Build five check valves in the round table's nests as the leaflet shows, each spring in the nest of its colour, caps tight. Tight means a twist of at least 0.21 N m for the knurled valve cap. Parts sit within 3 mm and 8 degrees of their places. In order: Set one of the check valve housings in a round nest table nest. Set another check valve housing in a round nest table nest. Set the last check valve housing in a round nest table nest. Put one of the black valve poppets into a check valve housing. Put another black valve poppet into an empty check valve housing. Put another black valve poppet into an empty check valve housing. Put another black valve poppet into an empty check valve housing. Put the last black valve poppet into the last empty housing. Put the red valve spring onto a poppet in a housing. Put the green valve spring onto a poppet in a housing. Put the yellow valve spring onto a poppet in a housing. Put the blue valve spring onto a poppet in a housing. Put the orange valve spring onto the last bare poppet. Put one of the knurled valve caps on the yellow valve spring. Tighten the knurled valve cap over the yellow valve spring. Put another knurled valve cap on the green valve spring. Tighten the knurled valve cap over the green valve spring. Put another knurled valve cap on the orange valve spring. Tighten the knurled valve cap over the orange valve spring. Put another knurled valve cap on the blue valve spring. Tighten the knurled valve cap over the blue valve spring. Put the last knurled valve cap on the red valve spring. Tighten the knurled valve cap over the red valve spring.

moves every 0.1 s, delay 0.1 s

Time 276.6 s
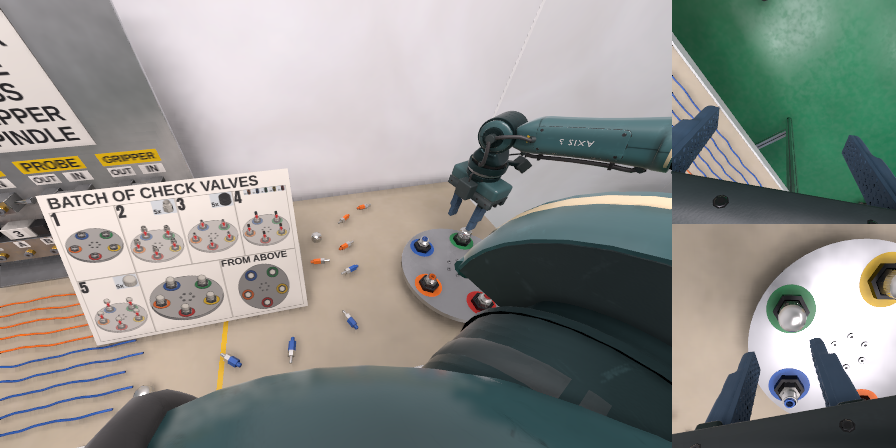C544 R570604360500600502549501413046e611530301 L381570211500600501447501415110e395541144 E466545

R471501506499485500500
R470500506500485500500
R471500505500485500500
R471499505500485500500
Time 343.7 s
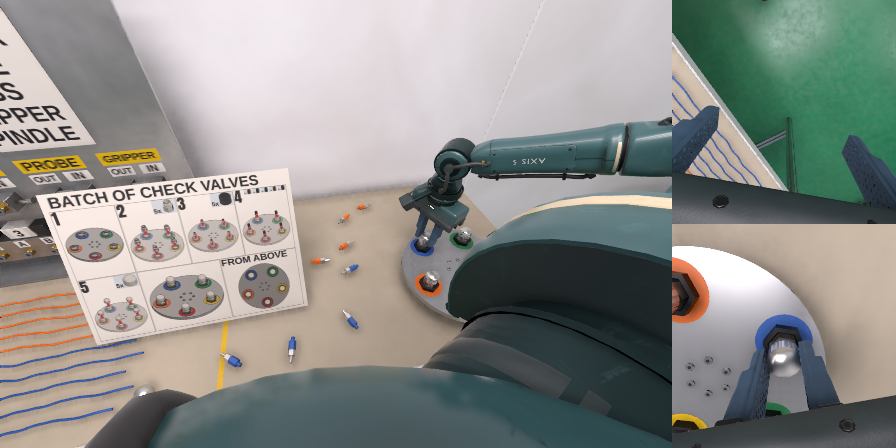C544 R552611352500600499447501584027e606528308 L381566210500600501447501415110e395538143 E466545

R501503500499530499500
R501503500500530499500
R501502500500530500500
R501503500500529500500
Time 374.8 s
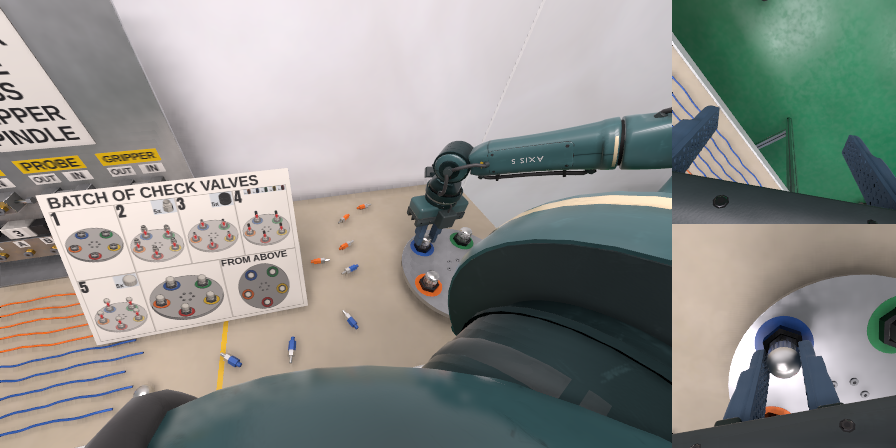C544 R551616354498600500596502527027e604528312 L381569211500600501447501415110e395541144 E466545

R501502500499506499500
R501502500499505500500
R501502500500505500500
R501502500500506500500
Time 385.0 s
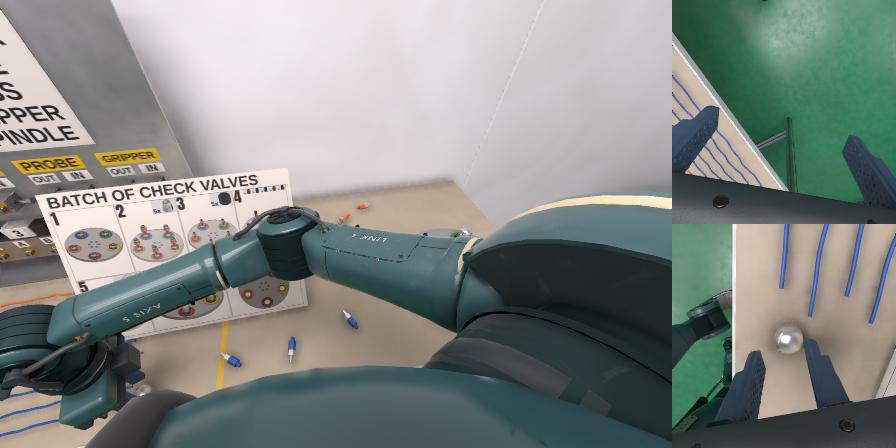C544 R415624277501600499446502584036e482566309 L381569211500600501447501415110e395541144 E466545

R498504501500511501500
R498504501500512500500
R498504501500511500500
R498505501500509500500
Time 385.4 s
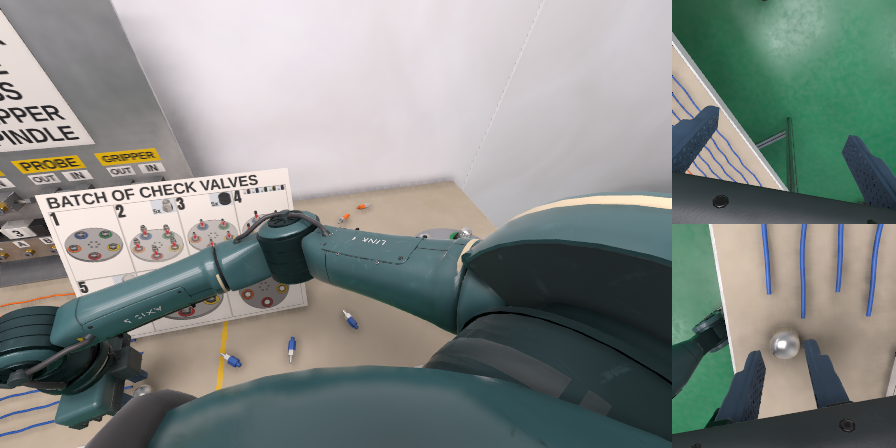C544 R414625277500600499460501592036e482568308 L381569211500600501447501415110e395541144 E466545

R498505501500507500500
R499505500
R500505500
R500505500
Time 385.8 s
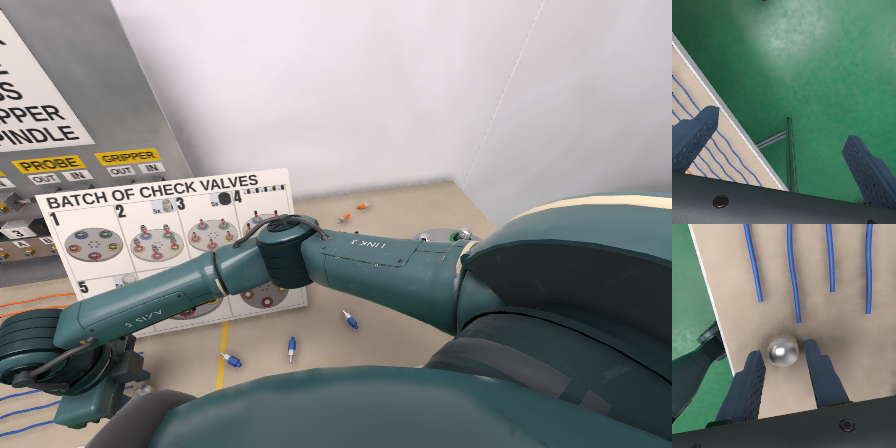C544 R414627277500600499467501595036e482569307 L381569211500600501447501415110e395541144 E466545

R500505500
R500505500
R500505500
R500504500
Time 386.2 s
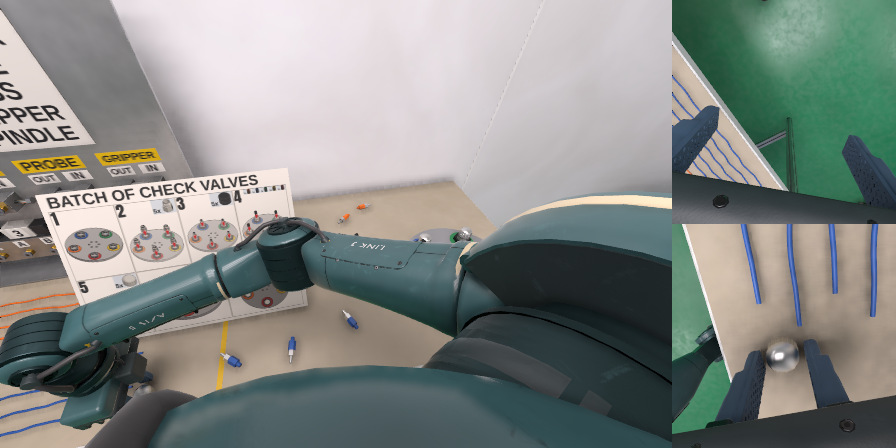C544 R414630278500600499467501594036e482569307 L381569211500600501447501415110e395541144 E466545

R500503500
hold
hold
hold
R500500500500500500487
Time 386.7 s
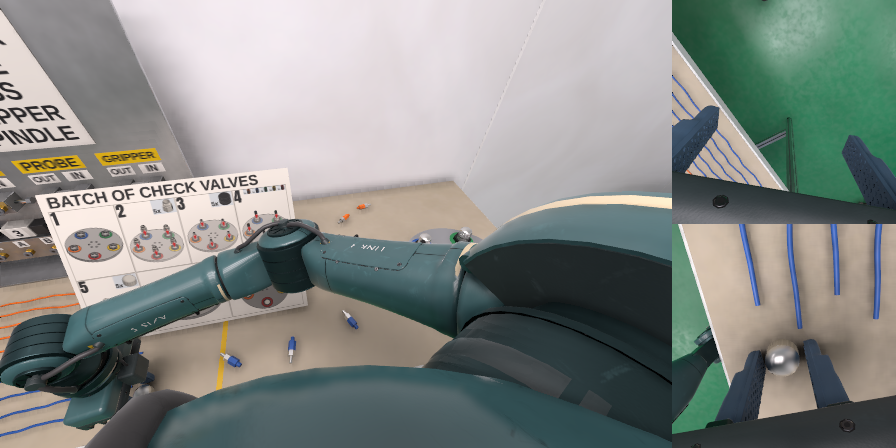C544 R414631278500600499467501594036e483570306 L381569211500600501447501415110e395541144 E466545

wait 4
R500500500500500500494
hold
hold
R500495500
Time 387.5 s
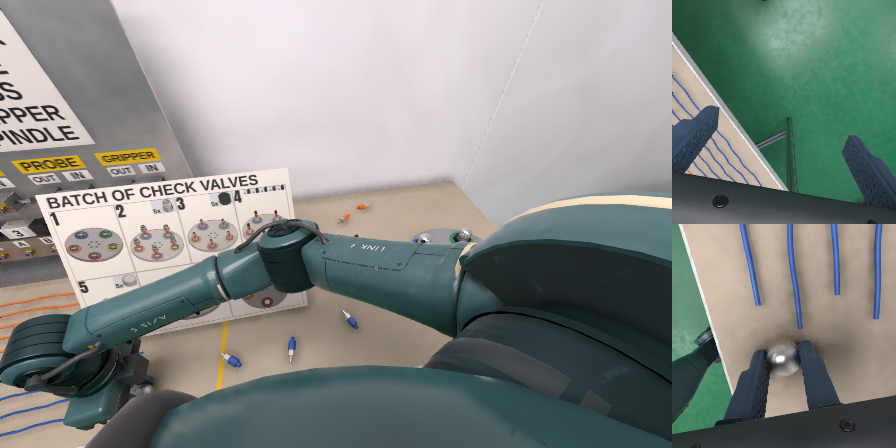C544 R414631278500600499467501594027e483570306 L381569211500600501447501415110e395541144 E466545

R500490500
R500485500
R502481501e501496504
R506480503
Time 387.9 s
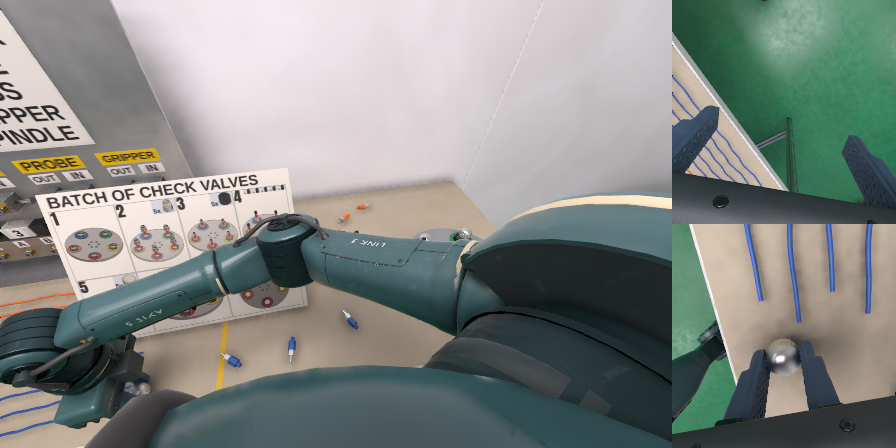C544 R414626278500600498467501594027e482568307 L381569211500600501447501415110e395541144 E466545

R512484505500499500500
R522489508500495500500
R531494512500492500500
R538497515500491499500
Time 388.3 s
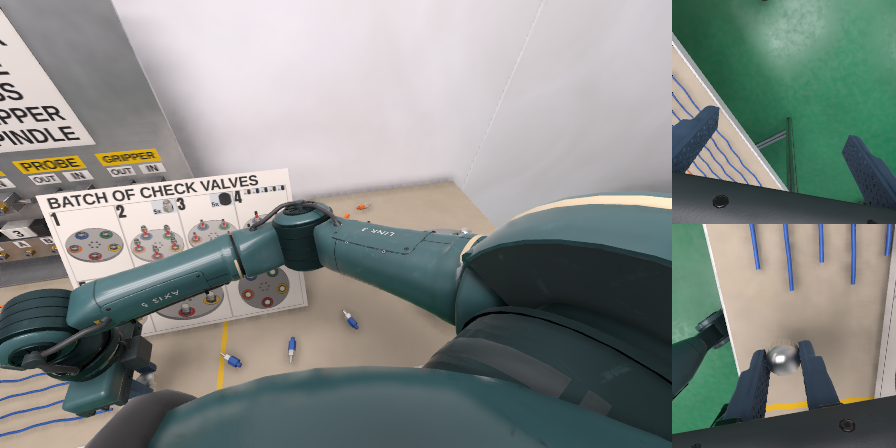C544 R421620280499600499463501593027e487568313 L381570211500600501447501415110e395541144 E466545

R541497517500491499500
R543496517500490499500
R544496517500490499500
R544497517500490499500
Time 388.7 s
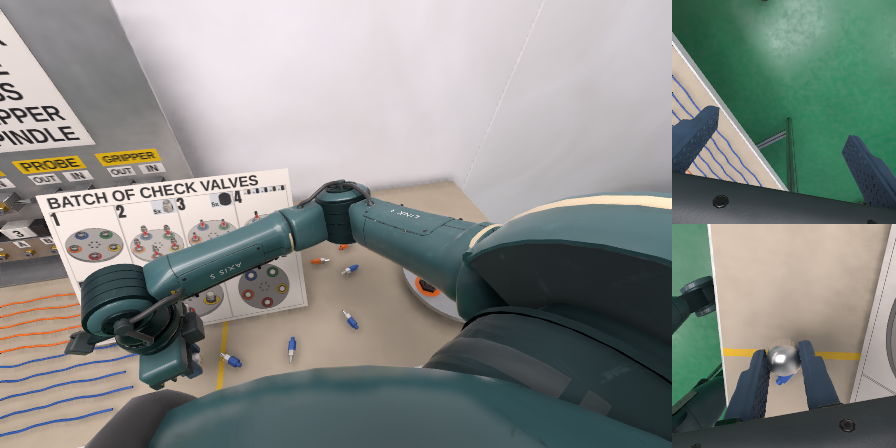C544 R439618288500600499450501586027e501568326 L381570211500600501447501415110e395541144 E466545

R544497517500490499500
R543497517500490499500
R543498517500490500500
R543498516499491500500
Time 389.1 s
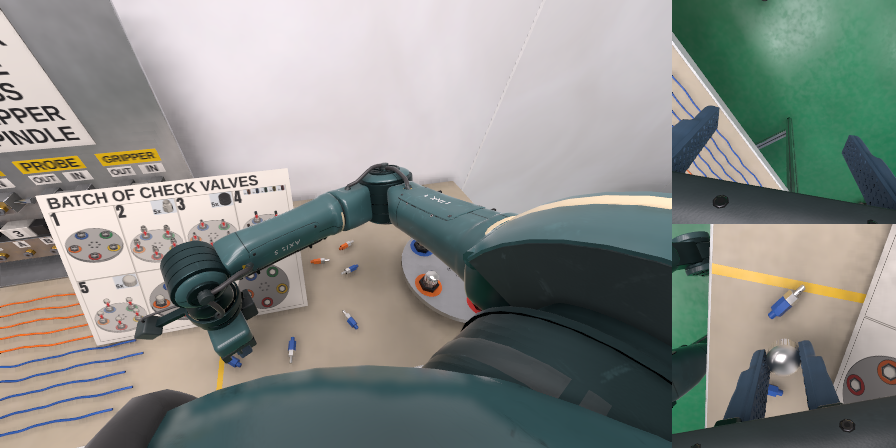C544 R455617294500600499439501579027e518566335 L381570211500600501447501415110e395541144 E466545

R544498516499491499500
R543498517500490499500
R543497518501490499500
R544496518500490499500
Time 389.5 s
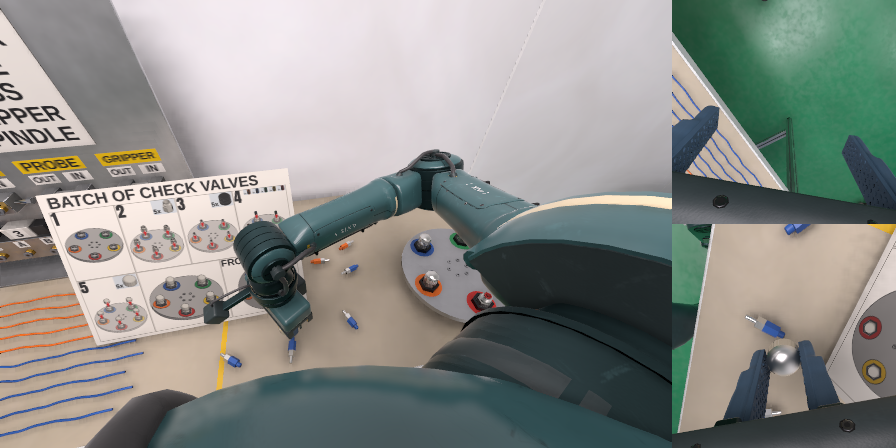C544 R477616302500600499427501568027e539563340 L381570211500600501447501415110e395541144 E466545

R543496518500491500500
R542495519500492500500
R540493521500493499500
R540492523500493499500
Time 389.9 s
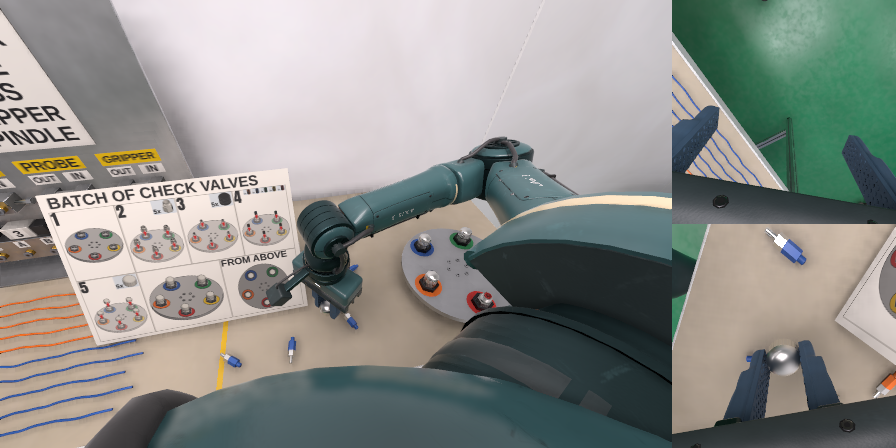C544 R495614311500600499418501558027e562557339 L381570211500600501447501415110e395541144 E466545

R539491523500494500500
R539490523500494500500
R539491523500494499500
R541491522500494499500
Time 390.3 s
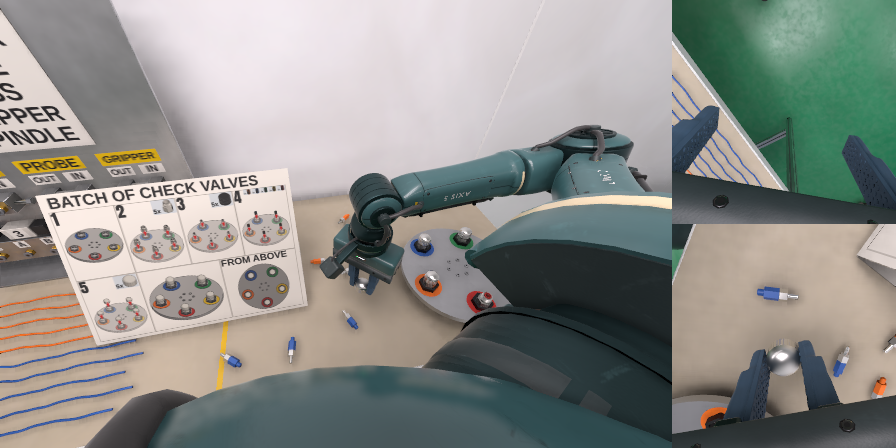C544 R512610321500600499413501550027e584549331 L381570211500600501447501415110e395541144 E466545

R542492518500494500500
R543495511500494500500
R544497505500495500500
R546499501500496500500
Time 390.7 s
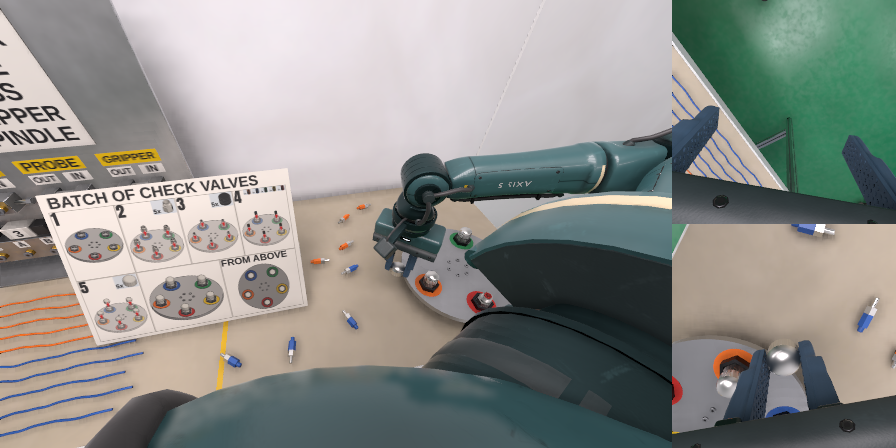C544 R531607327501600499409501542027e602540315 L381570211500600501447501415110e395541144 E466545

R547500498500496499500
R546500495500496499500e522483451
R545501492500497499500
R543501487
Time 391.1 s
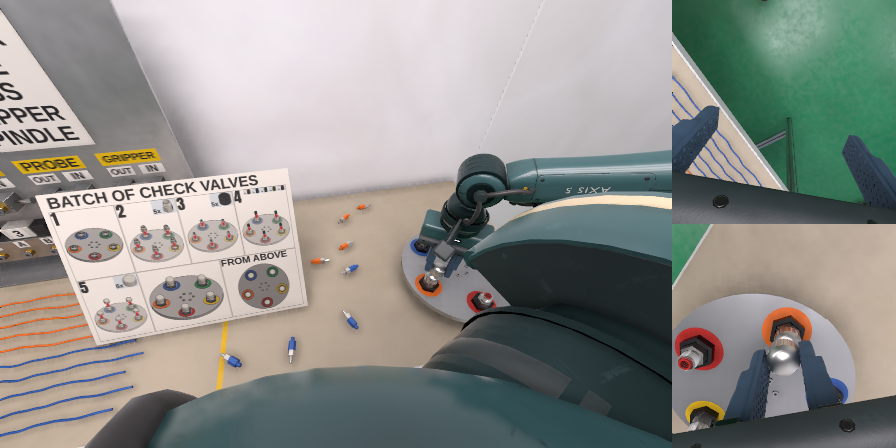C544 R551607326501600499407501537027e613531295 L381570211500600501447501415110e395541144 E466545

R541502482
R538503480500500500500
R534503482e501486457
R523506488
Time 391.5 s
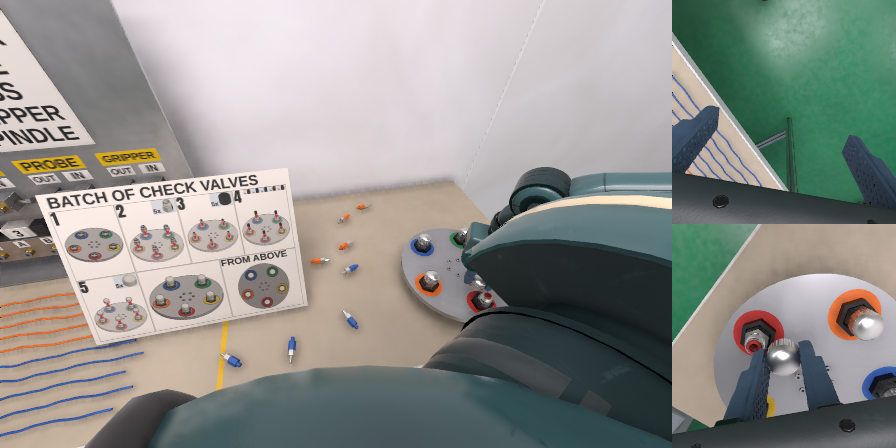C544 R568608318501600499407501536027e617523273 L381569211500600501447501415110e395541144 E466545

R510509494
R503509498
R501506500
R500503500
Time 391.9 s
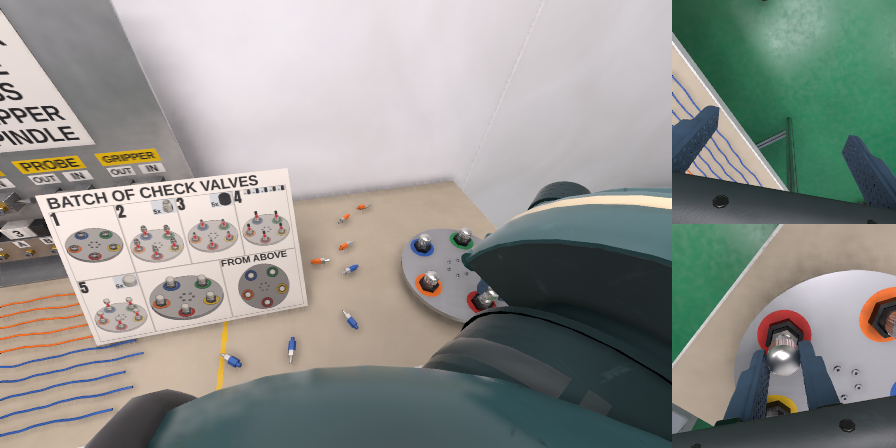C544 R573611316501600499407501536027e617521267 L381570211500600501447501415110e395541144 E466545

hold
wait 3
R499500501
hold
hold
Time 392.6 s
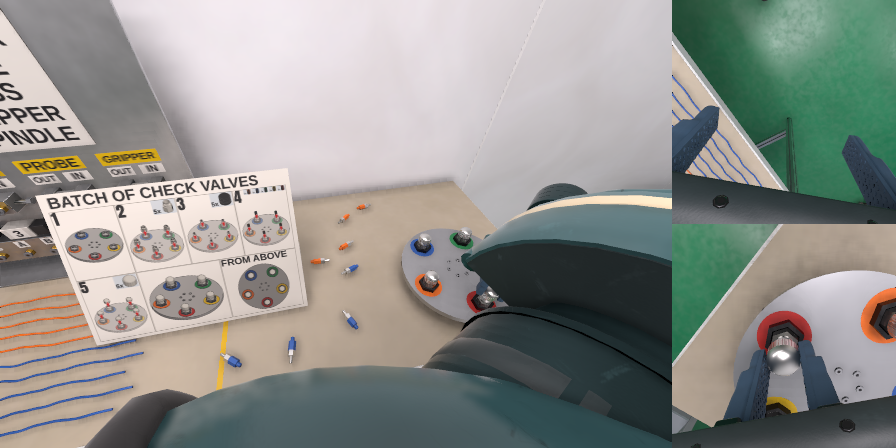C544 R573612316501600499407501536027e617521268 L381570211500600501447501415110e395541144 E466545

R500501500
R500502500
R500502500
R500502500
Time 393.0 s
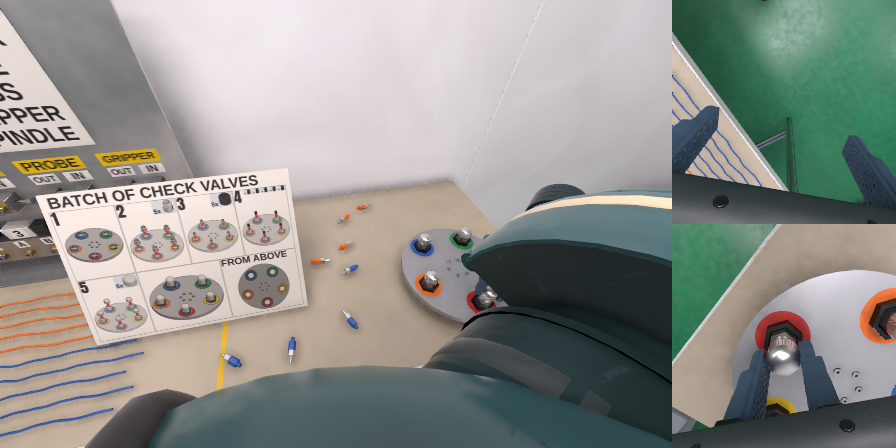C544 R572612316501600499407501536027e617521268 L381570211500600501447501415110e395541144 E466545

R500502500
R500502500
R500502500
R500502500
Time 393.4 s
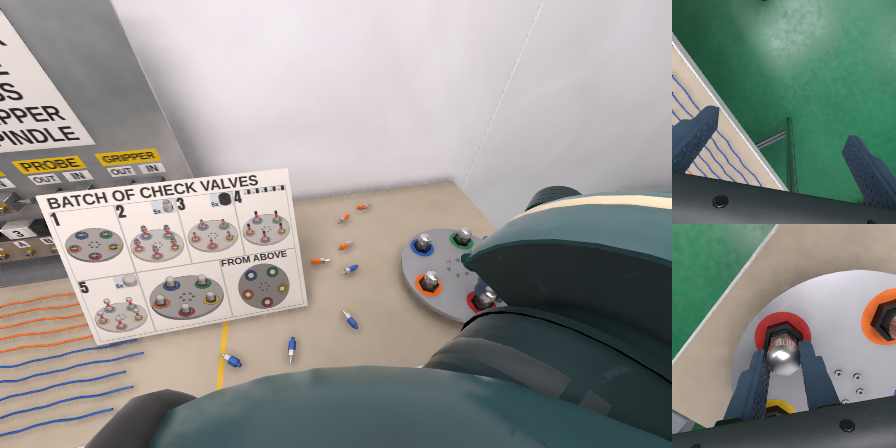C544 R572613316501600499407501536027e617522269 L381570211500600501447501415110e395541144 E466545

R500502500
R500502500
R500500500
hold
hold
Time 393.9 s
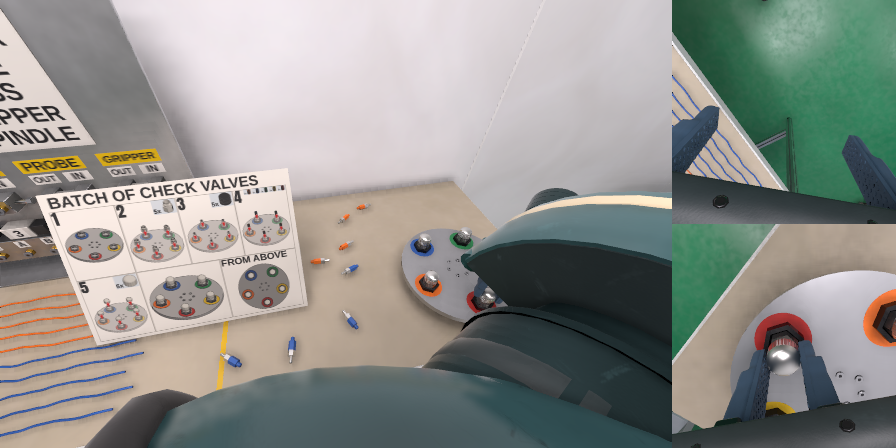C544 R573614316501600499407501536027e617522269 L381570211500600501447501415110e395541144 E466545

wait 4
R499500500500508500500
R499501500500520500500
R499501500500527500500
R499502500500529501500
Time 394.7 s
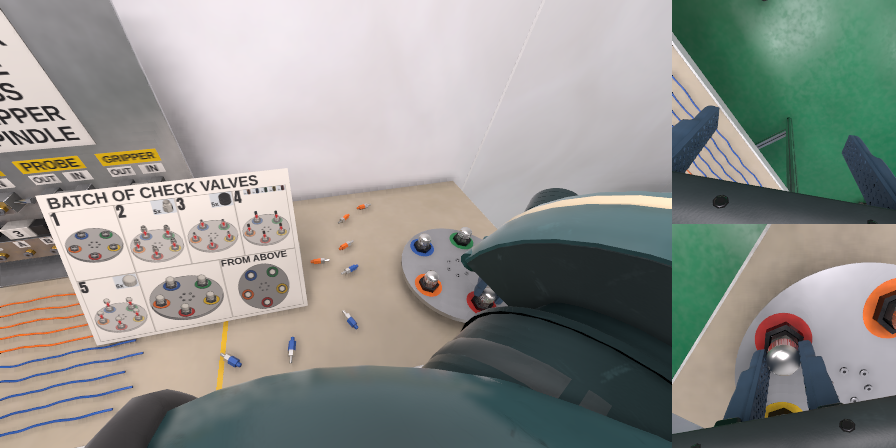C544 R573614316501600499413502549027e617522269 L381569211500600501447501415110e395541144 E466545

R499501500500530501500
R499501500500530500500
R499502500500530500500
R499502500500530501500
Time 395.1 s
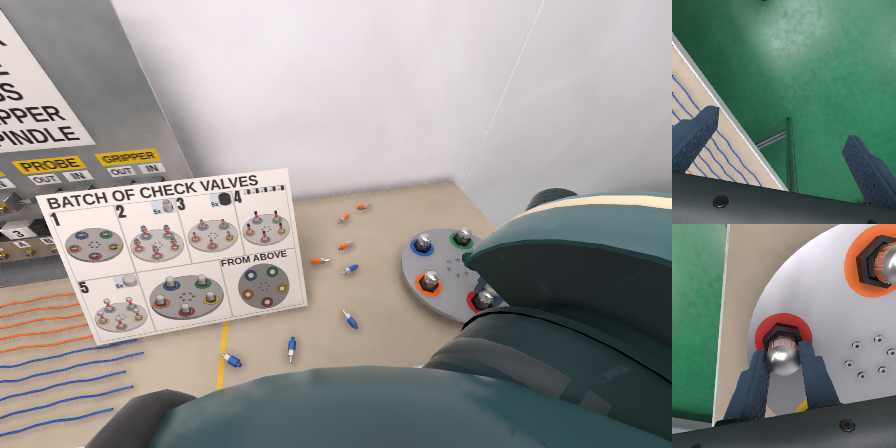C544 R573614316501600499442502581027e617523269 L381570211500600501447501415110e395541144 E466545

R499501500500530501500
R499501500500530500500
R499501500500530500500
R499502500500530501500
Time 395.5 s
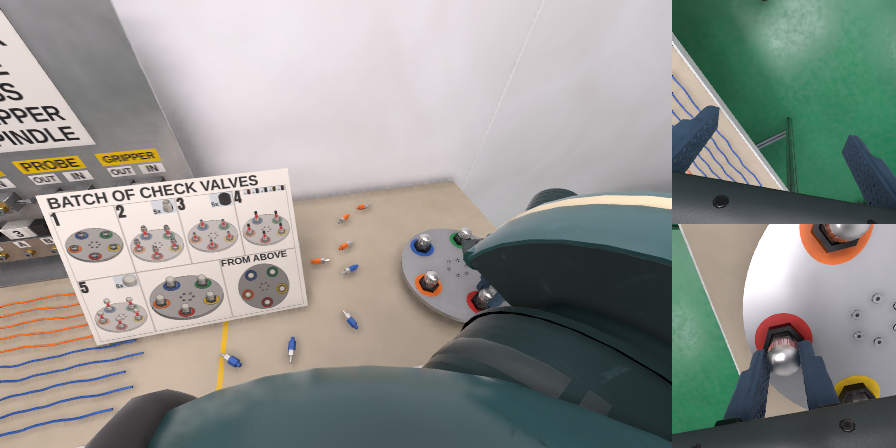C544 R573614316500600498482502598027e617523269 L381570211500600501447501415110e395541144 E466545

R499502501500530501500
R499501501500530500500
R499501501500530500500
R499501501500530501500
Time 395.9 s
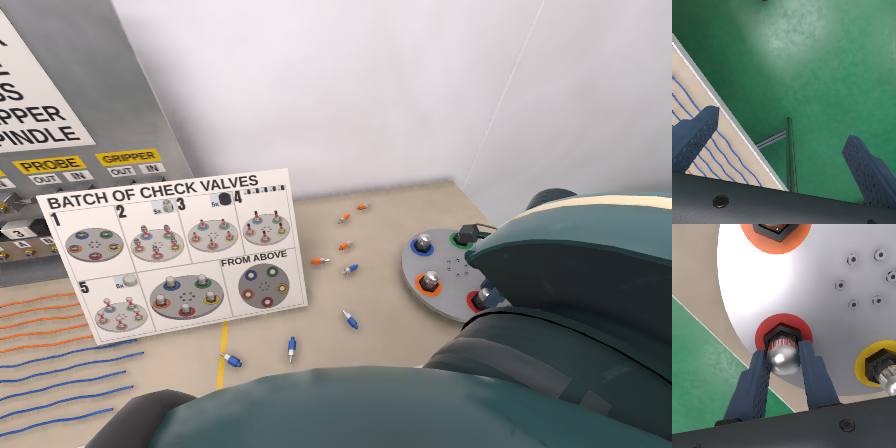C544 R574611314499600498522502598027e618521266 L381566210500600501447501415110e395538143 E466545

R499502501501530501500
R500501500501530500500
R500501500500530500500
R500501500499531500500
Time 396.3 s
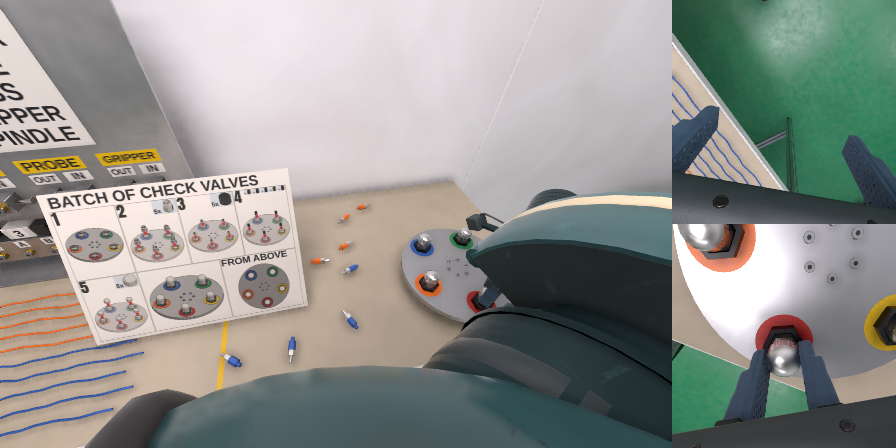C544 R573611314499600500566501575027e618521265 L381566210500600501447501415110e395538143 E466545

R500502500500530500500
R500502500500529500500
R500501500500530500500
R500501500499530501500
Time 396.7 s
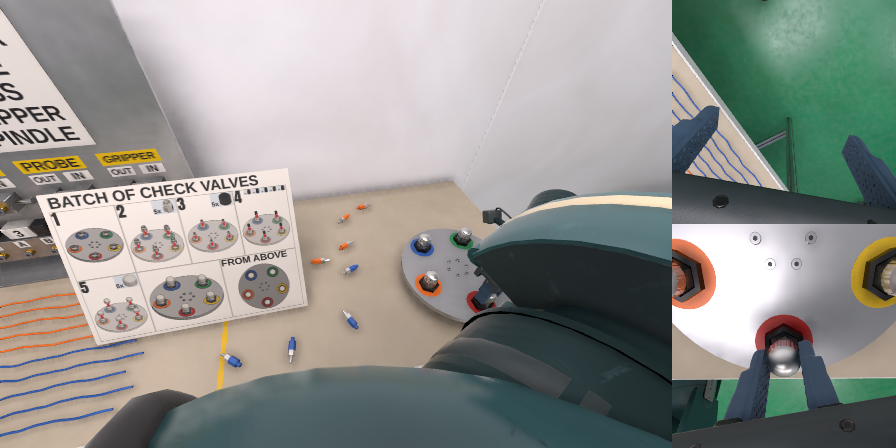C544 R573614316499600500592501539027e618526267 L381570211500600501447501415110e395541144 E466545

R500502500499530501500
R500502500500530500500
R499501500500530500500
R499501500500530500500
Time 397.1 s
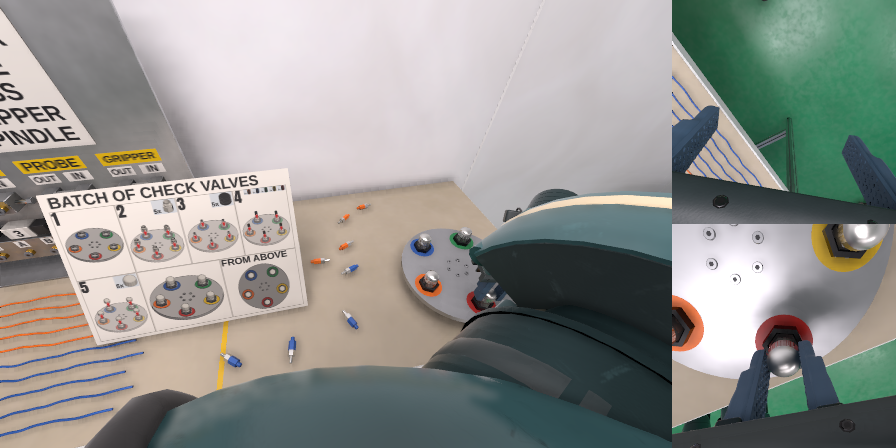C544 R573614316498600501600502496027e618527267 L381570211500600501447501415110e395541144 E466545

R499502500500530501500
R499502500500530501500
R499501500500530501500
R499501500499529501500
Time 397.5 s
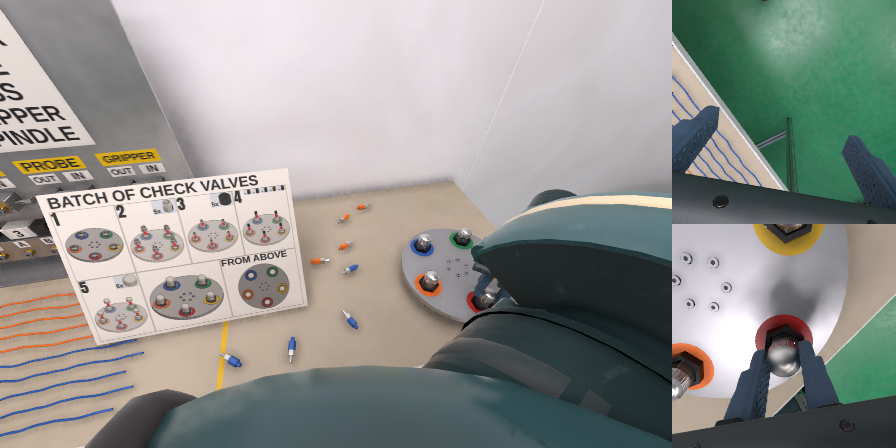C544 R572614316499600502588502452027e618528266 L381570211500600501447501415110e395541144 E466545

R499501500499529501500
R499502500500530500500
R499502500500530500500
R499501500500529501500
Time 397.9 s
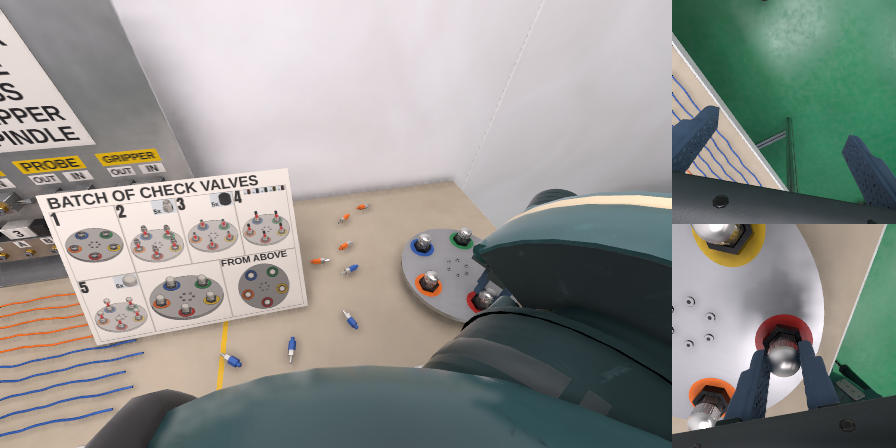C544 R572614316500600502559501419027e618529266 L381570211500600501447501415110e395541144 E466545

R499501500500530501500
R499501500500530501500
R499502500500529500500
R499502501500529500500
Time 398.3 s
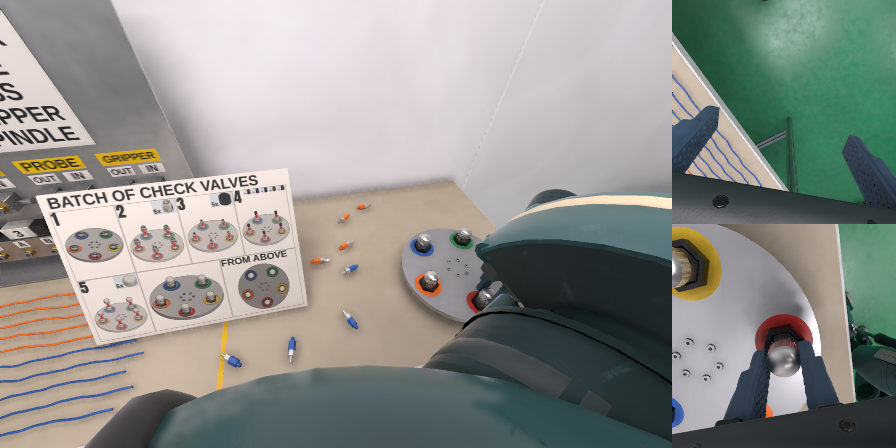C544 R572614316500600502518502402027e618530265 L381570211500600501447501415110e395541144 E466545

R499501501500530501500
R499501501500530501500
R499501501500522500500
R499501501500509500500
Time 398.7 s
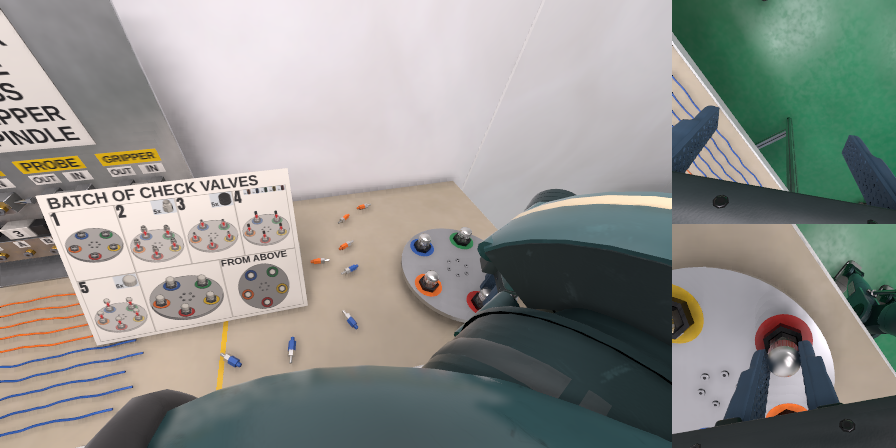C544 R572614316501600501473501404027e619531265 L381570211500600501447501415110e395541144 E466545

hold
R499501501501500501500
hold
R500500500500500500500
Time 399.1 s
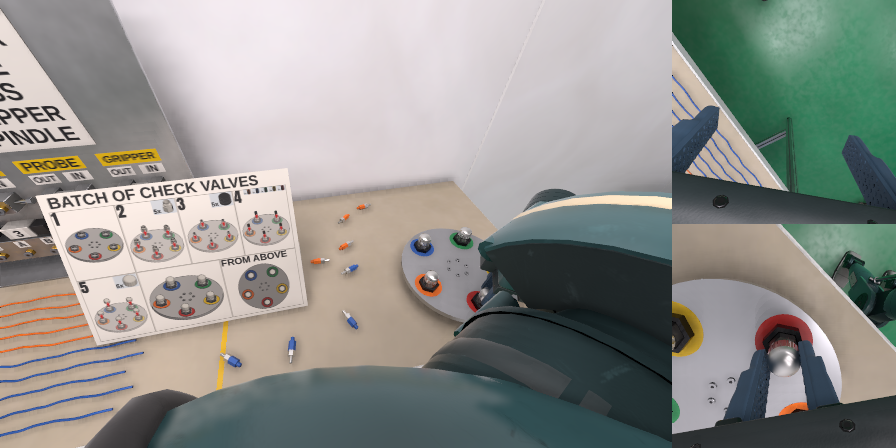C544 R572614316501600501465501406027e619531265 L381570211500600501447501415110e395541144 E466545

hold
hold
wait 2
R500500500500500500515
R500500500500500500508
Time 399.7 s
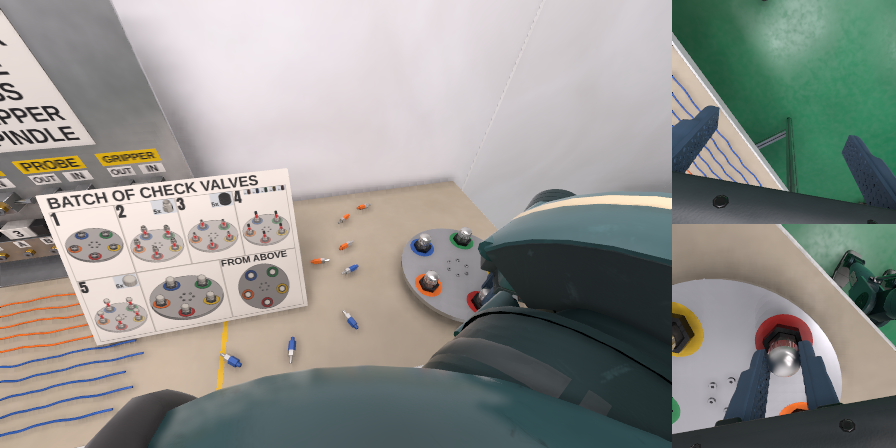C544 R572614316501600501465501406027e619531264 L381569211500600501447501415110e395541144 E466545

hold
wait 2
R499500500
R499500501500490500500
R499500501500470500500
